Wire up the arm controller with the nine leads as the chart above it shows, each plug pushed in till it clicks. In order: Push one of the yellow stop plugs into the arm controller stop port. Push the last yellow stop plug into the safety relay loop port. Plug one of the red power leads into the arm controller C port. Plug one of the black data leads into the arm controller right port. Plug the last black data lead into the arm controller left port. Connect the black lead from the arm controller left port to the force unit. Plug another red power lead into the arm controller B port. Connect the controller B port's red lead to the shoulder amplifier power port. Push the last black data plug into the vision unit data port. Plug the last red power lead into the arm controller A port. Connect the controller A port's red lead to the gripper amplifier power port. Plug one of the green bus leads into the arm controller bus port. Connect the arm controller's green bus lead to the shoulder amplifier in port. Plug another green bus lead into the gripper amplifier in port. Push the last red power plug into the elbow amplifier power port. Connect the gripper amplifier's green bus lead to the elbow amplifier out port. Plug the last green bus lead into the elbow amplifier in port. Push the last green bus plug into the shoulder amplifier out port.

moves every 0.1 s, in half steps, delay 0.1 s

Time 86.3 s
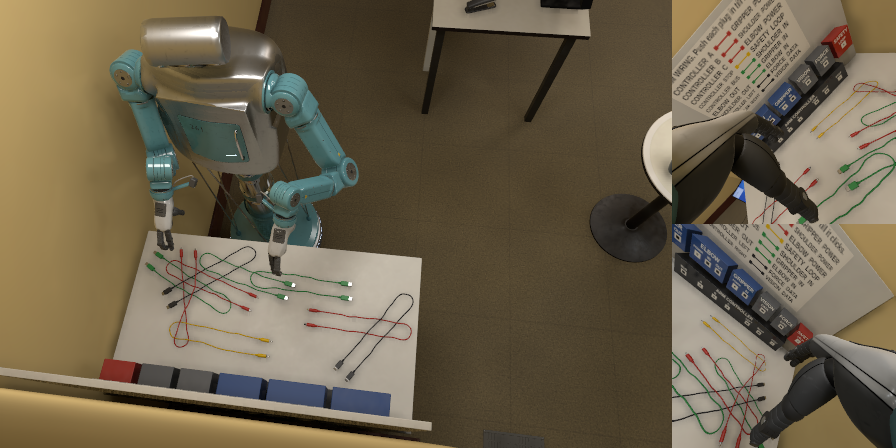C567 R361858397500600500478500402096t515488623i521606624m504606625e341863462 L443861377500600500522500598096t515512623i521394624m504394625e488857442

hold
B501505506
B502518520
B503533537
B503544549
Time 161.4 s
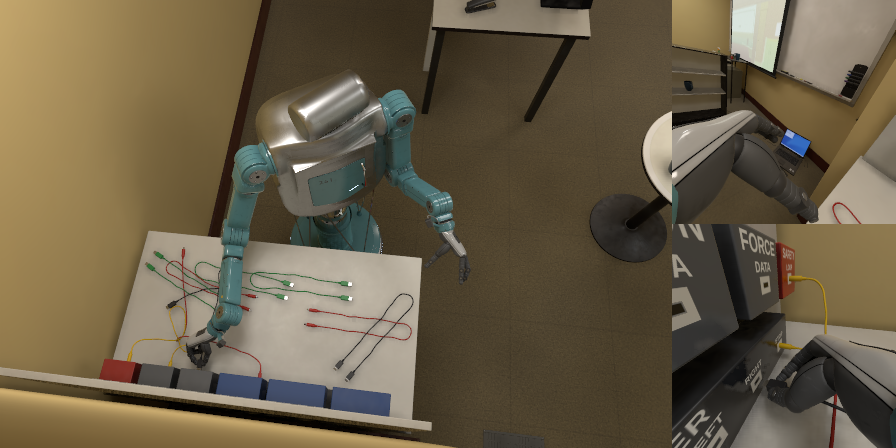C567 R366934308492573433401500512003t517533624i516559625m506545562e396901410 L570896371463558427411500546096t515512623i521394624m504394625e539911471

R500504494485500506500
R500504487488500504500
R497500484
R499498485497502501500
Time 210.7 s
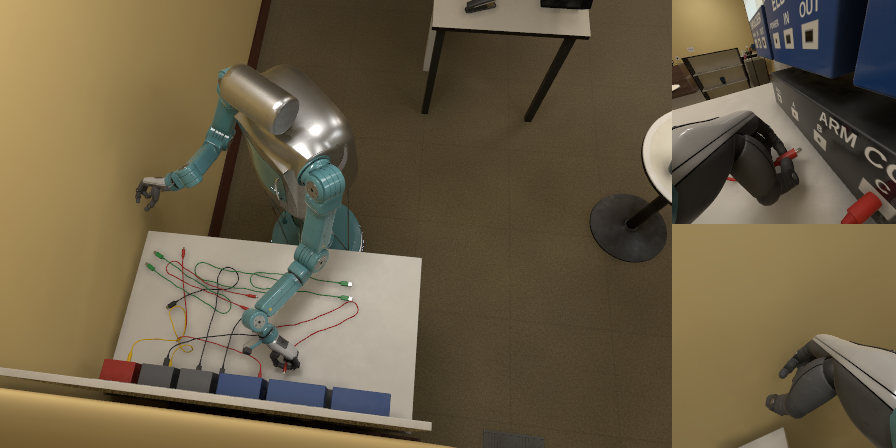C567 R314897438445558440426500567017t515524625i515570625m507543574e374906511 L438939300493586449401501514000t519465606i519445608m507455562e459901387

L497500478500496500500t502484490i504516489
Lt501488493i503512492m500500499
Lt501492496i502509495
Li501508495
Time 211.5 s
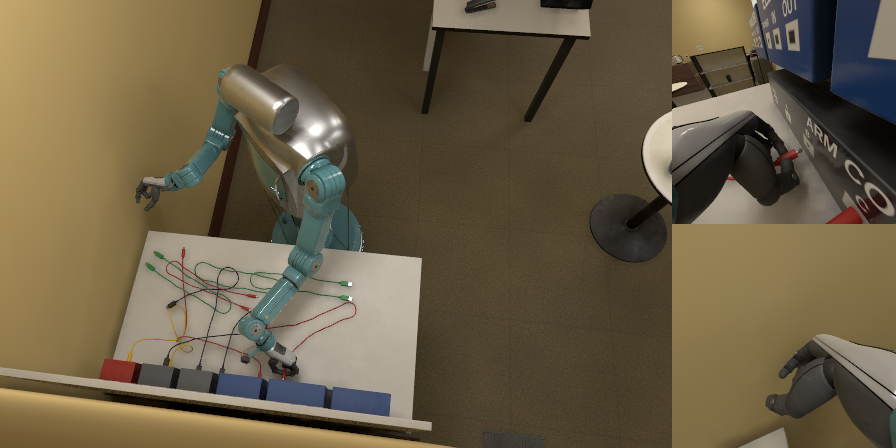C567 R314897438445558440426500567017t515524625i515570625m507543574e374906511 L438939297494586449401500512001t519465606i520445608m507455562e457899384

L499500483
L498498487
L498498493
L499496496
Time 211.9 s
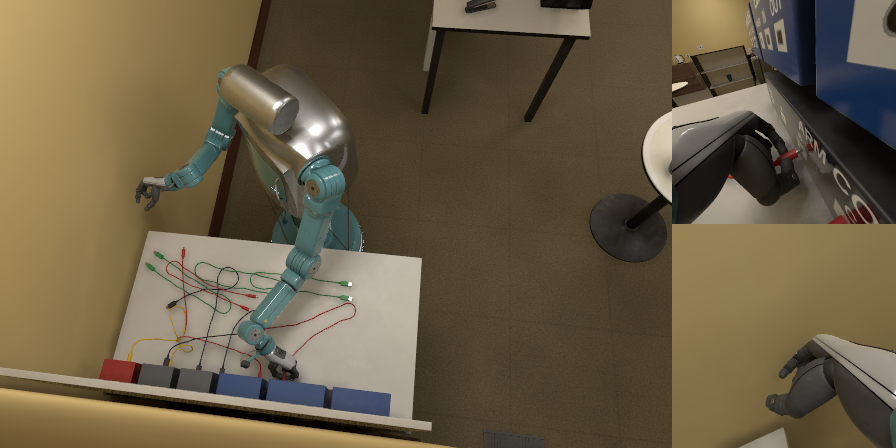C567 R314897438445558440426500567017t515524625i515570625m507543574e374906511 L438939294494586449401500512001t519465606i520444608m507455563e456897382

L497494495i501509494
Lt501489495i501511493
Lt501487494i501513492
Lt501485492i501515490
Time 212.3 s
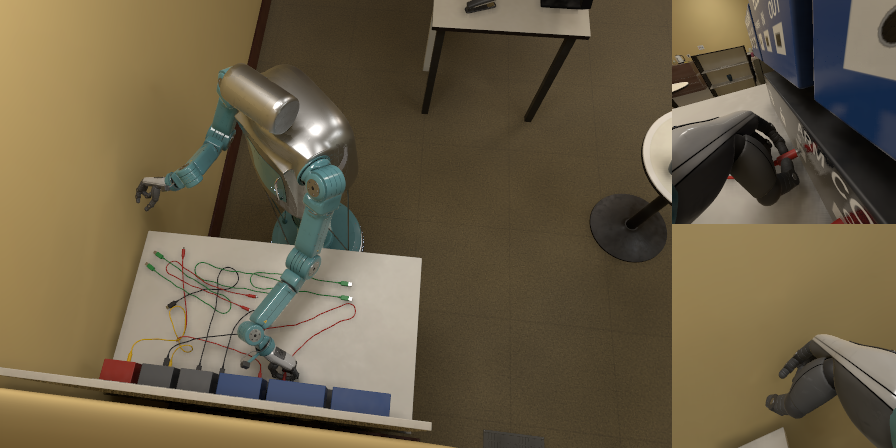C567 R314897438445558440426500567017t515524625i515570625m507543574e374906511 L438939294494586449401500511000t519465606i520444608m507455563e456897382

Lt502484491i502517489
Lt503482490i503518487
L499494496
L498492493
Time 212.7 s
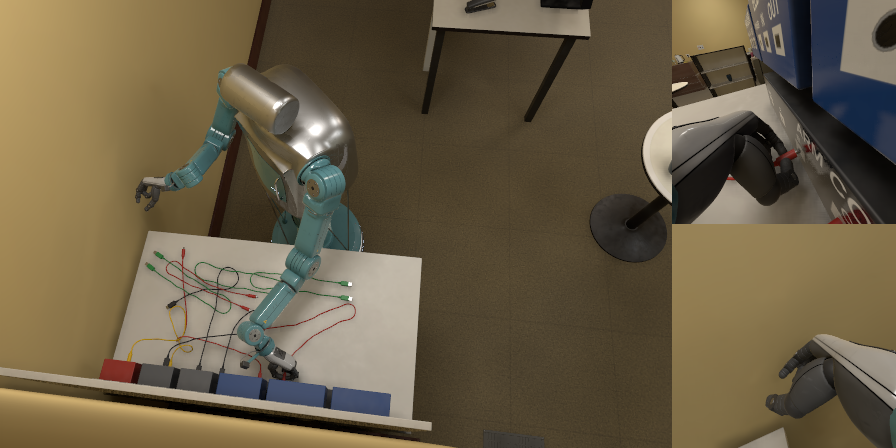C567 R314897438445558440426500567017t515524625i515570625m507543574e374906511 L438939294494586449401500512000t518464606i519444608m507455563e456897382

L497492489
L497492484
L497492482
L496492482497502501500
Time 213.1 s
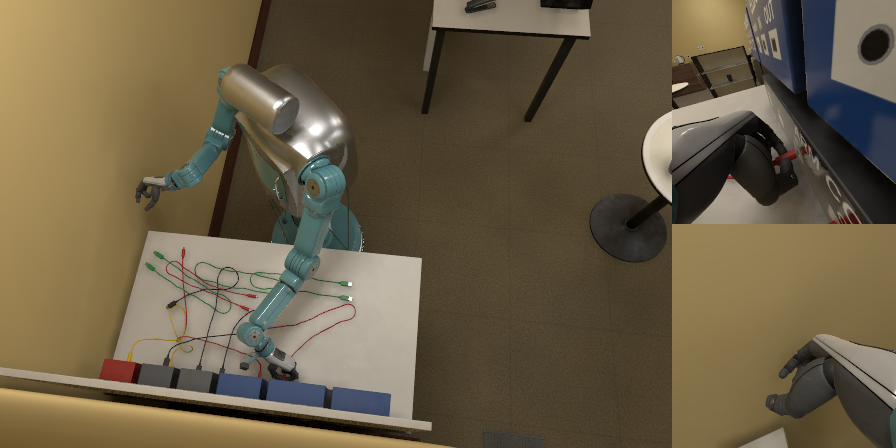C567 R314897438445558440426500567017t515524625i515570625m507543574e374906511 L438938293495586450401500512000t517464606i519444608m507455563e455895380

L494492479
L494492481
L492492480t503482489
L493492483
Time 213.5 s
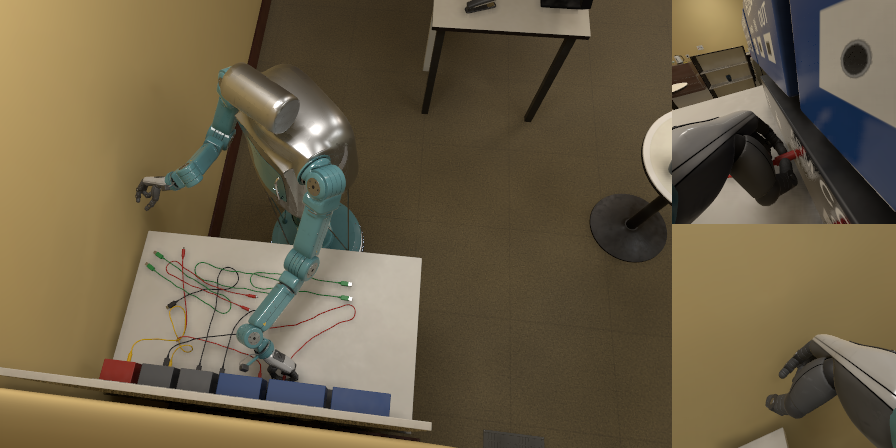C567 R314897438445558439426500567017t515524625i515570625m507543574e374906511 L437938292494586450401500512000t516464605i518444608m507455563e454894379

L495496490
L501500498
L501502503
L501502504
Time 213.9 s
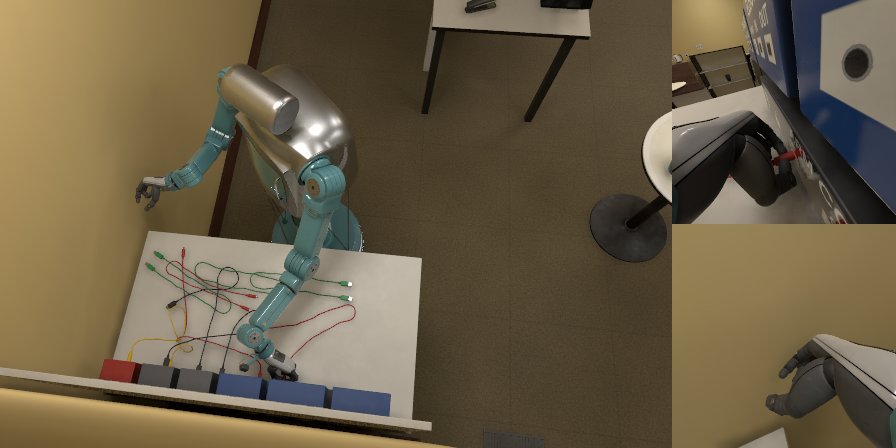C567 R314897438445558440426500567017t515524625i515570625m507543574e374906511 L437938292494586449401500512000t516464606i518444608m507455563e455895380

hold
Lt503484490i504517488
Lt503488493i503513492m500500499
L499500502t502492495i502510494
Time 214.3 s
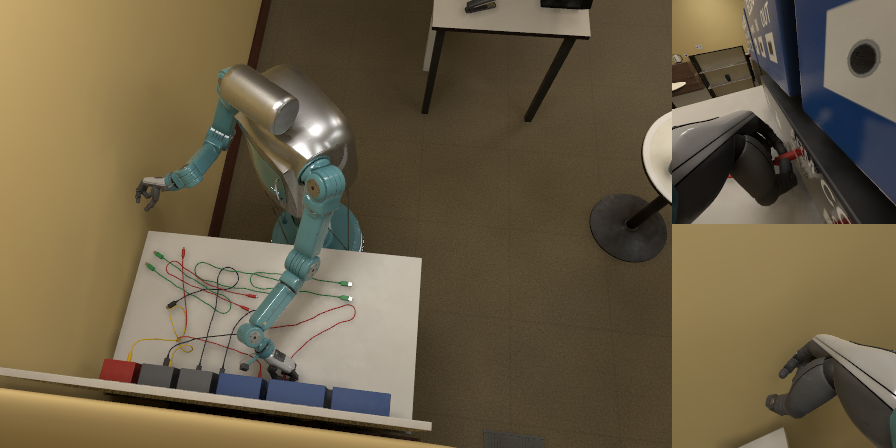C567 R314897438445558440426500567017t515524625i515570625m507543574e374906511 L438938292494586449401500512000t517464606i519444608m507455562e455896380

Lt501493496i501508495
Lt500497499i501503499m500500501
Lt499500500i500499500m500500501
Lt500501500
Lt500502500i500498499
Lt500503501i500498499
Lt500506500i499493499m500501502
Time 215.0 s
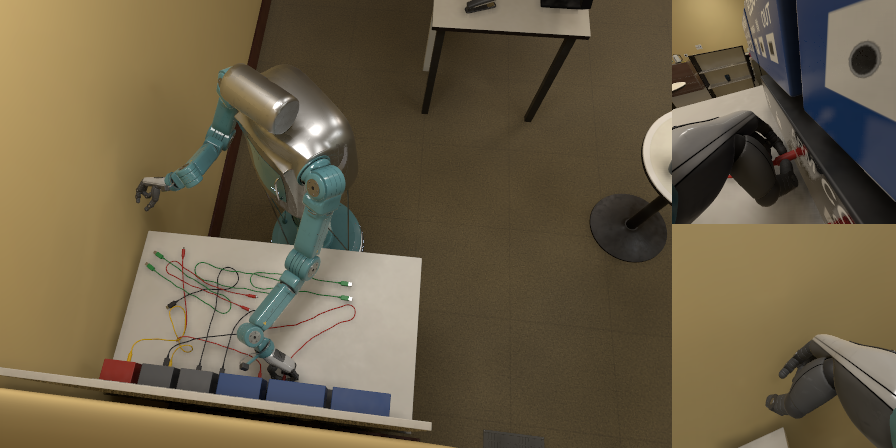C567 R314897438445558440426500567017t515524625i515570625m507543574e374906511 L437938292494586449401500512003t517466606i518441608m507455563e455896381

Lt500508502i499491500m500501505
Lt500505500i499493500m500500506
Lt501502500m500500506
Lm500500506
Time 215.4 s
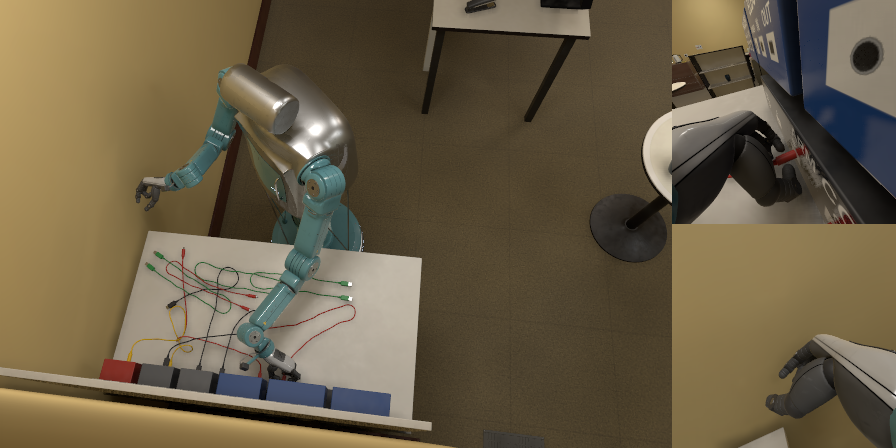C567 R314897438445558440426500567017t515524625i515570625m507543574e374906511 L437938292494586449401500512014t517474607i517433608m507456568e455896381

Lm500501505
L501500498i500501500m500501504
hold
L501498503
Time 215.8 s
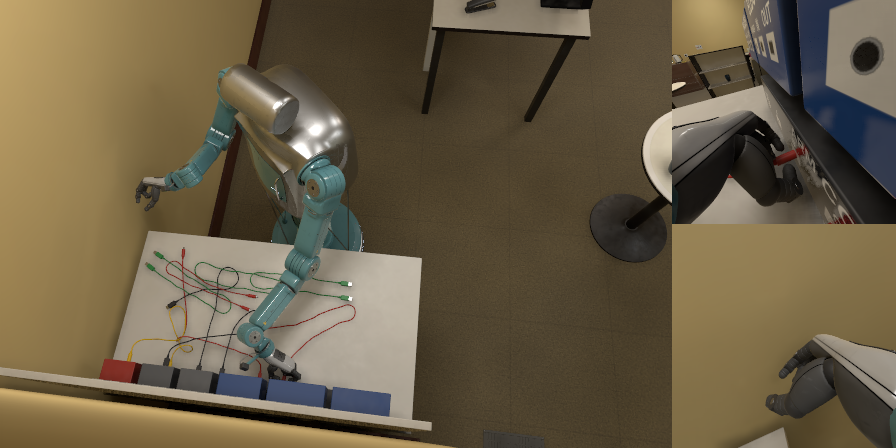C567 R314897438445558440426500567017t515524625i515570625m507543574e374906511 L438938292494586449401500512013t517473606i517433608m507457574e455896380

L503496528
L508492559
L512488590
L514482608500502500500
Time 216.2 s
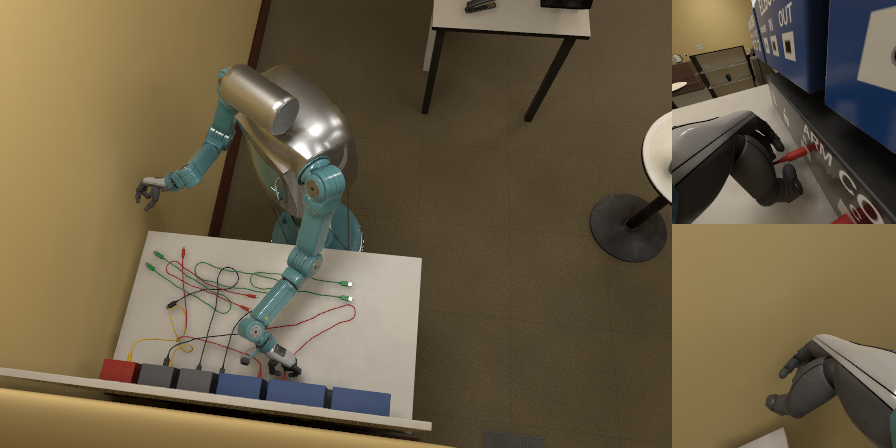C567 R314897438445558440426500567017t515524625i515570625m507543574e374906511 L439936300493586449401500513013t517473606i517434608m507457574e460903389

L514470614500516500500e563546582
L513456612500534500500e581538578
L506438601498546499500e583524566
L496422587498552499500e574512544
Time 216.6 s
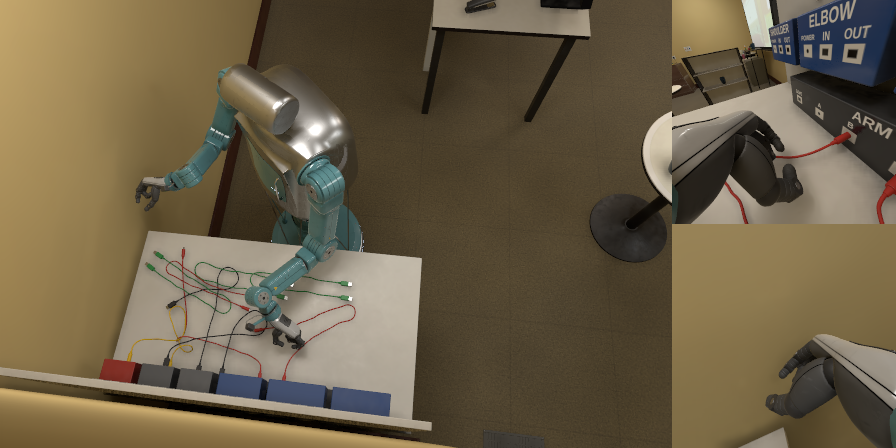C567 R314897438445558440426500567017t515524625i515570625m507543574e374906511 L441929324484585450404499529013t517473606i517434608m507457574e475911406

L480412565500554500500e552502513
L463410542500554500500e524496485
L439408518497552501500e493490458
L420412501499552502500e458488448
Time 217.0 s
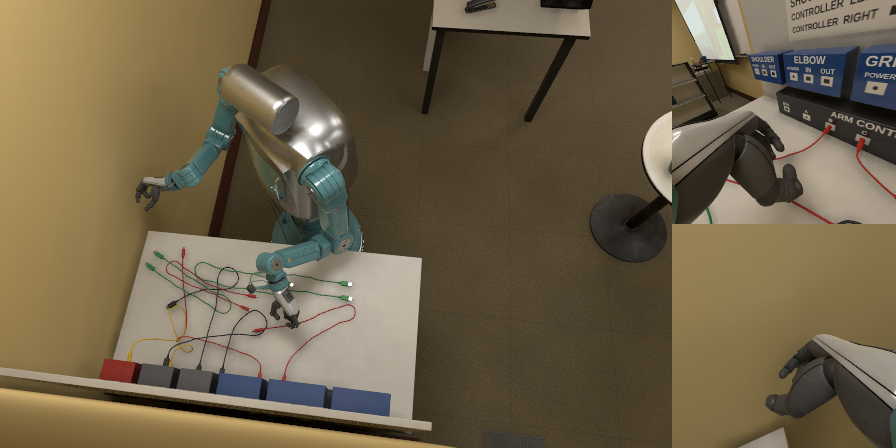C567 R314897438445558440426500567017t515524625i515570625m507543574e374906511 L435910337466585459423500563013t517473606i517434608m507457574e481910404

L406428498499550502500e440486452
L406454504499548502500e447488470
L446514518499548502500e513506517
L495572528499550504500
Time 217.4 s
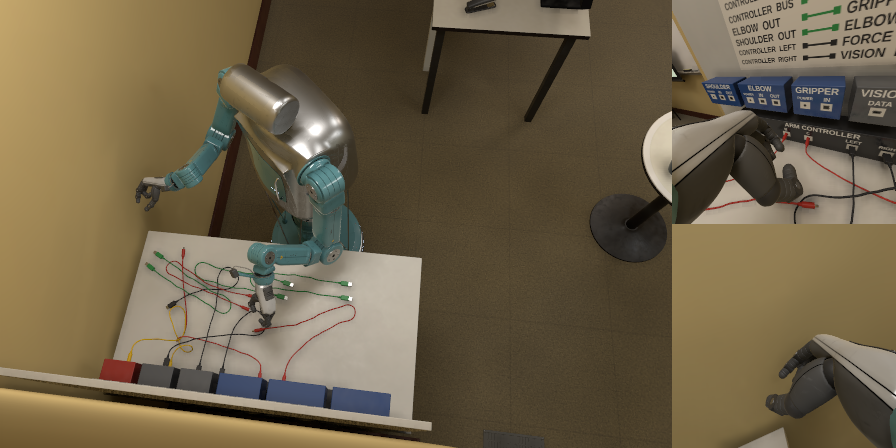C567 R314897438445558440426500567017t515524625i515570625m507543574e374906511 L415898338453584473450500587013t518473606i517434608m507457574e474909399

L538598538499548504500
L556596535499542504500
L538586500499526502500
L510574463499512502500
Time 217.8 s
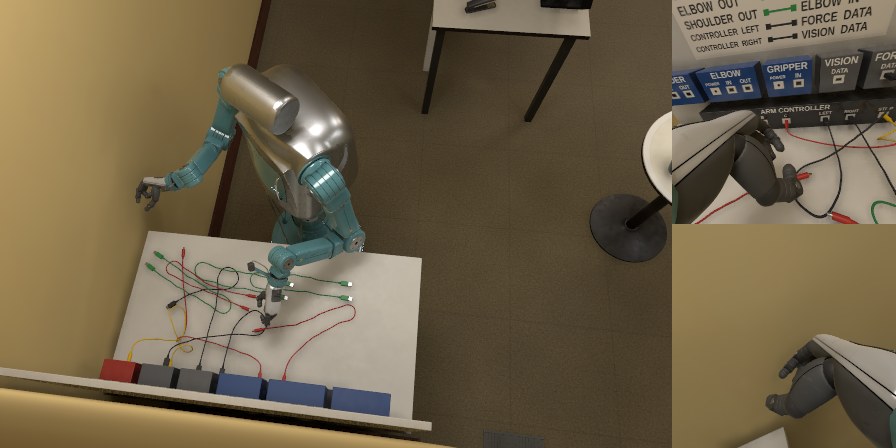C567 R314897438445558439426500567017t515524625i515570625m507543574e374906511 L422917345446583489481500598013t518473606i517434608m507457574e500908412

L493560451
L493544458e497498478
L497522476
hold
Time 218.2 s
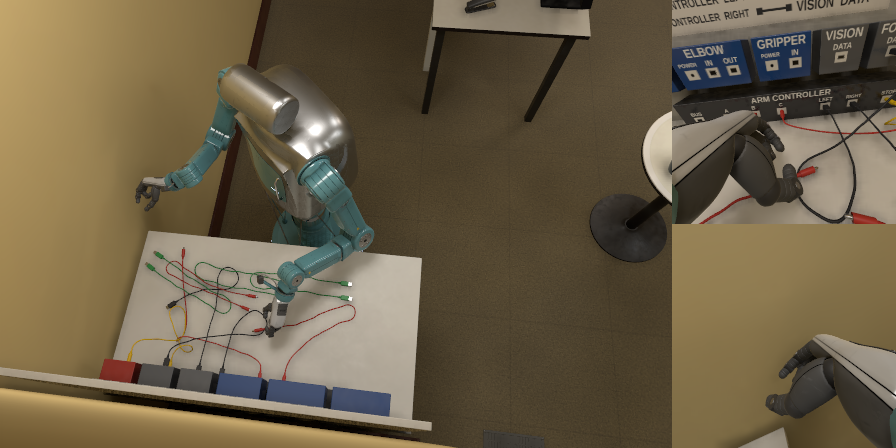C567 R314897438445558440426500567017t515524625i515570625m507543574e374906511 L421928336445583491484500599013t518473606i517434608m507457574e500908408

hold
hold
L480504497498500499500t500497500i500502500
L460510495494500498500t500496499i501504499m500500499
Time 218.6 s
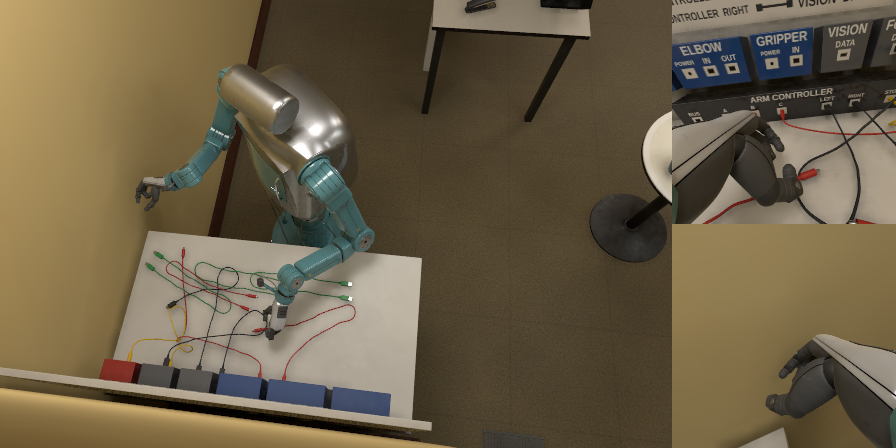C567 R314897438445558440426500567017t515524625i515570625m507543574e374906511 L420929336445583490484501599012t518473606i517434608m507457574e499908408

L453524495491498497500t500498500i500502500m500499500
L461538497488498498500t500496498i501504498m500500499
L477546499t500491496i501508496m500500497
L492546499496500501500t500501500i500501500m500500501
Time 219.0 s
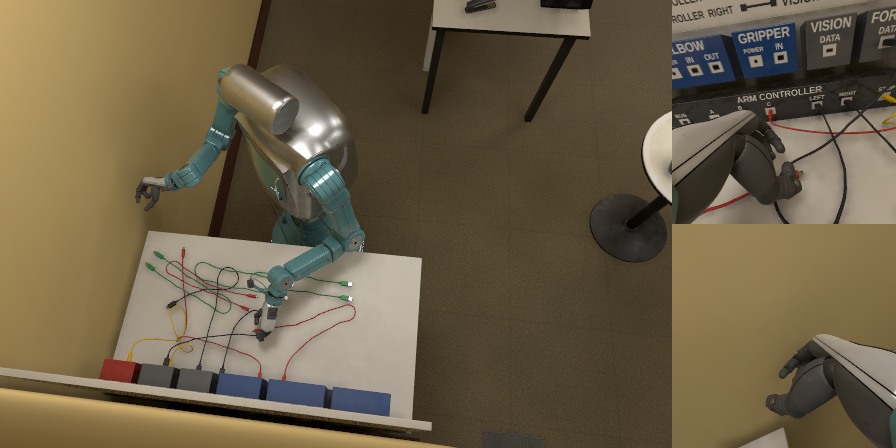C567 R314897438445558440426500567017t515524625i515570625m507543574e374906511 L412936335446583485483507598005t518468605i518439606m507457573e491910410

L498540499t500503502i499497502
L500534500
L499528502
L502522501
